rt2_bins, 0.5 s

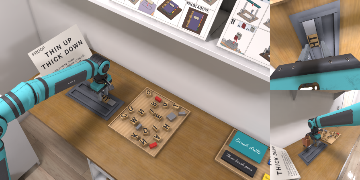R 724 -90 45, 0 0 -100, -100 9 0, 39. Base. Camera 13 -717 1137, 57 34 -75, 52 -85 1

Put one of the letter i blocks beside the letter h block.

0 124 79 147 129 128 71 155 128 128 128
